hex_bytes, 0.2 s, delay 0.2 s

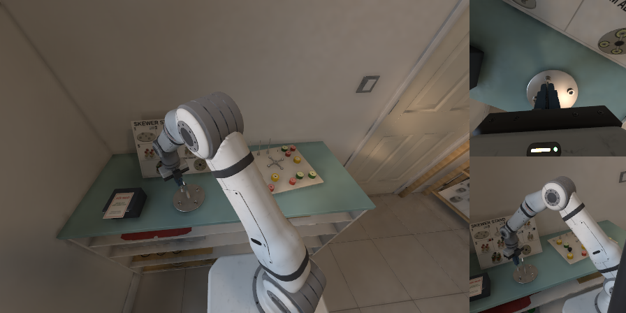R -259 597 450, 0 100 0, 80 0 61, 3. Base. Camera 671, 0 69 73, 100 0 0

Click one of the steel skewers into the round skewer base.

800800800800800800D64800800800
